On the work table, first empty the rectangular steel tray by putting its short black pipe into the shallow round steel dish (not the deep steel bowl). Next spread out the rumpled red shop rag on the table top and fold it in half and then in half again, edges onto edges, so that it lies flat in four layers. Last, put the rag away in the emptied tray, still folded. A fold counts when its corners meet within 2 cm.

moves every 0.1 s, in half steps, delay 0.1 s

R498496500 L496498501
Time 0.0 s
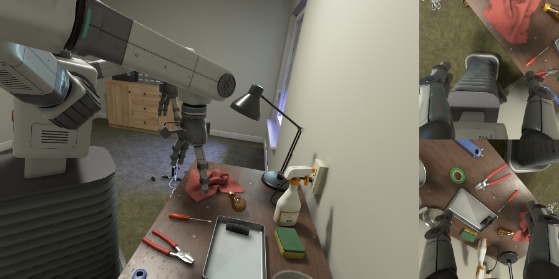C520 R491571378500600500445500583126t500425646i512574647m488574647e426488313 L461561468500600500555500417126t500575645i512426647m488426647e408513545

R498498500
R504500499502498498500
R513504498504496499500e518522489 L498496500
R525510496504492499500e527538482
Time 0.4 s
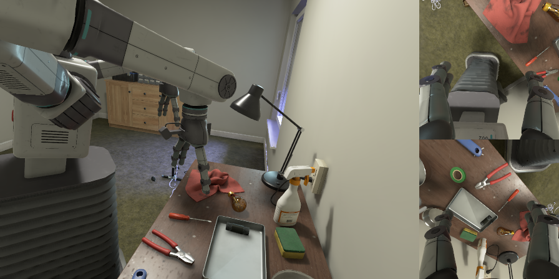C520 R492571378500600501444499583126t500425646i512574647m488574647e427490312 L461561468500600500555500417126t500575645i512426647m488426647e408513545

R536518494506488499500e536550480
R546528494509484497500e542562479
R553534497509482497500e550572478
R557544502507480497500e562582484
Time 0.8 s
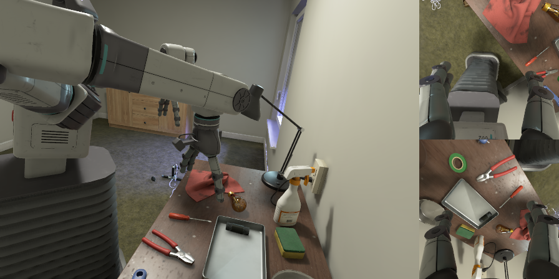C520 R500576377501600506437495577126t500425646i512574647m488574647e432498309 L462561468500600500555500417126t500575645i512426647m488426647e408513544

R557552510504476499500e570584494
R560558518504472499500e573584502
R561562525502470498500e575582511
R558562530498470498500e577578521
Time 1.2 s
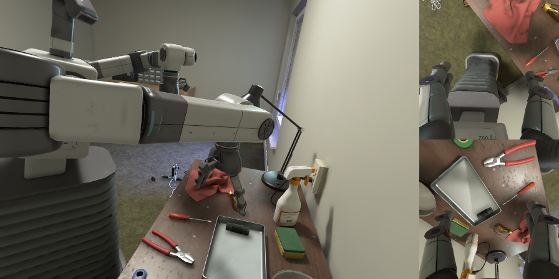C520 R513588379499599511424493564126t500425646i512574647m488574647e446515307 L461561468500600500555500417126t500575645i512426647m488426647e408513545

R554562538496468497500e578572530
R549556543494468497500e577562538
R545550546492468497500
R539542543491472494500
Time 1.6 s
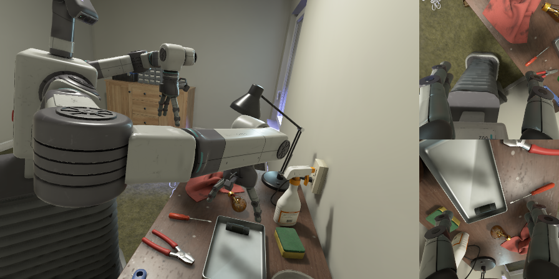C520 R526603388498600507409495542126t500425646i512574647m488574647e465532315 L461561468500600500555500417126t500575645i512426647m488426647e408513545

R532534538491476494500
R527524533492480497500
R520514524494484497500e533516530
R510508514496490497500e521506520
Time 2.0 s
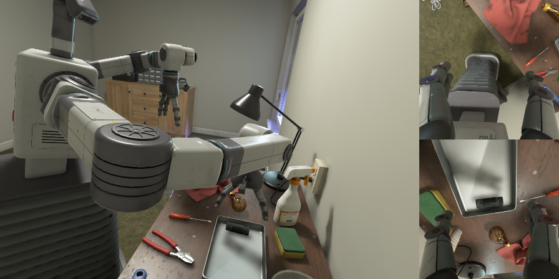C520 R533609395499600501404499528126t500425646i512574647m488574647e474538322 L461561468500600500555500417126t500575645i512426647m488426647e408513545

R503500507e510500510
hold
hold
hold
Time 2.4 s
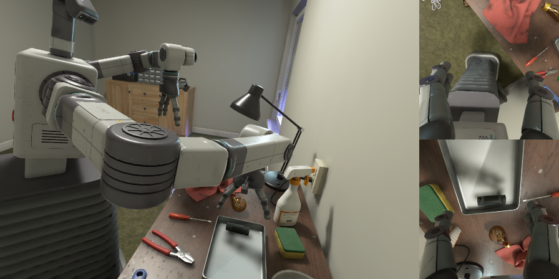C520 R533610396500600500404500526126t500425646i512574647m488574647e474537323 L461561468500600500555500417126t500575645i512426647m488426647e408513545

hold
hold
R496494501
R494492501
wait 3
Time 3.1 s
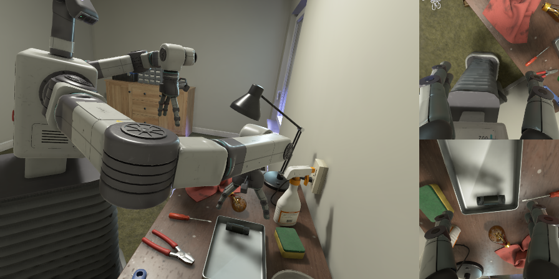C520 R533609396500600500404500526126t500425646i512574647m488574647e474537323 L461561468500600500555500417126t500575645i512426647m488426647e408513545

R498498500t500505500i500495500m500495500
R498502500t500511500i500489500m500489500
R496506501t500511500i500489500m500489500
R496508501t500510499i500489499m500489499
R496510501t500507500i500490500m500490500
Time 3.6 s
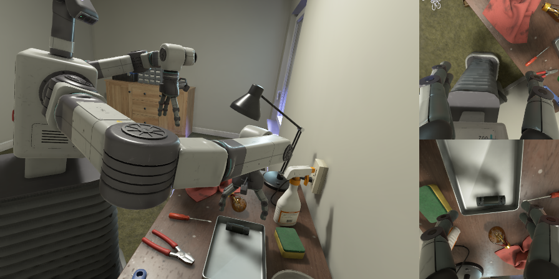C520 R533611396500600500404500526109t500436646i512562647m488562647e474537323 L461561468500600500555500417126t500575645i512426647m488426647e408513545

R498510502t500506500i500496500m500496500
R496510501t500506500i500496500m500496500
R496510501t500501501i500494500m500494500
R496512501t500497500i500499500m500499500
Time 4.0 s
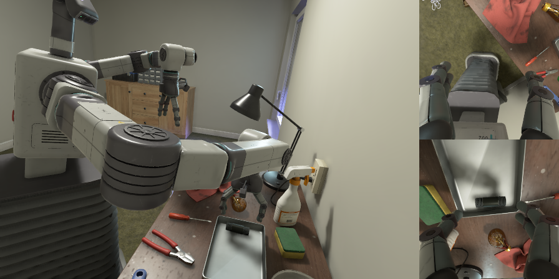C520 R532613396500600500404500526094t500444646i512555647m488555647e475538323 L461561468500600500555500417126t500575645i512426647m488426647e408513545

R498512502t500501500i500499500m500499500
R498510502498500500500t500510500i500493500m500493500
R496510501t500502500i500500499m500500499
R496512501t500500499i500502500m500502500
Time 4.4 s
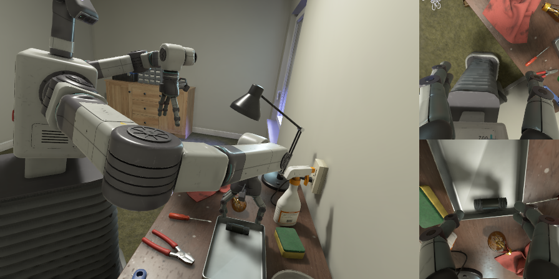C520 R532617396500600500404500526084t500448646i512549647m488549647e475539324 L461561468500600500555500417126t500575645i512426647m488426647e408513545

R496514501i500504500m500504500
R496518501
R498522502
R498528500
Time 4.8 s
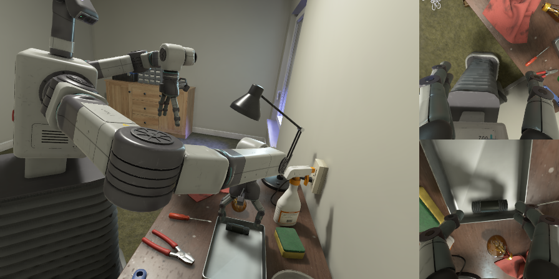C520 R532621397500600499404500526091t500445645i512553647m488553647e476540325 L461561468500600500555500417126t500575645i512426647m488426647e408513545

R498532500
R498526502
R498516502
hold
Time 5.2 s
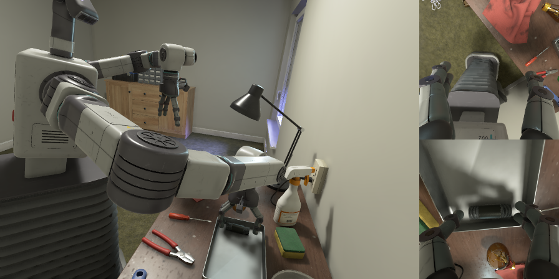C520 R532627397500600499404500526091t500445645i512553647m488553647e477541326 L461561468500600500555500417126t500575645i512426647m488426647e408513545

R496498499
hold
hold
Rt500506500i500497500m500497500
Rt500511500i500492500m500492500
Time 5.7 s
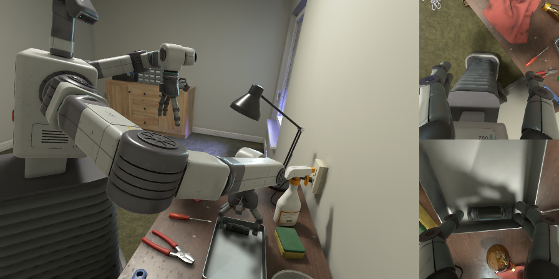C520 R532628397500600499404500526089t500446645i512553647m488553647e477541326 L461561468500600500555500417126t500575645i512426647m488426647e408513545

Rt500513500i500488500m500488500
Ri500488500m500488500
Ri500488500m500488500
Rt500497500i500498500m500498500
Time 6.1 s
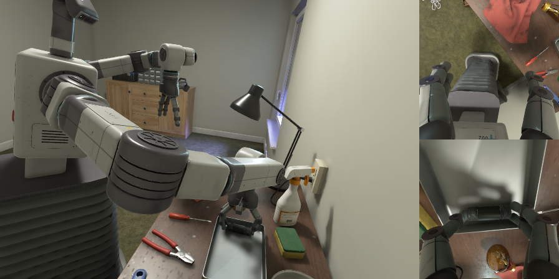C520 R532628397500600499404500526071t500455645i512543647m488543647e477541326 L461561468500600500555500417126t500575645i512426647m488426647e408513545

Rt500507500i500493500m500493500
Rt500519498i500488498m500488498
Rt500521497i500486498m500486498
Rt500524496i500481497m500481497
